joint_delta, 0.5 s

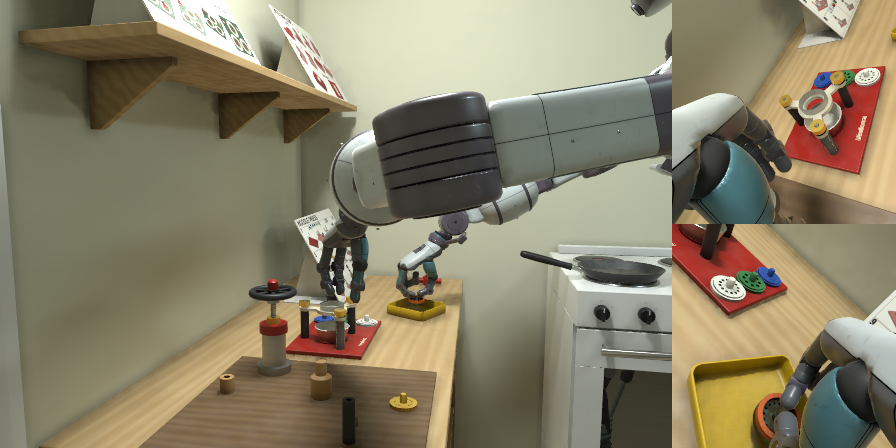R joints 83 75 -93 94 87 -27 -9, 659 -489 44, 0 0 -100, 90 43 0, 0, tips 25 44 134, 27 70 136, 9 56 79. L joints 96 45 -91 112 57 -54 38, 677 48 188, 0 0 -100, -80 60 0, 49, tips 21 -23 153, 30 -93 155, 6 -93 154. Torso joints 519. Base. Camera 281 1089 457, 37 -92 -12, -93 -37 -1

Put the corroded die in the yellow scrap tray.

R496498500498497505501500t501506497i501494497m500500500 L500500500500500500500501t500500500i500501500m500501500 B500500500
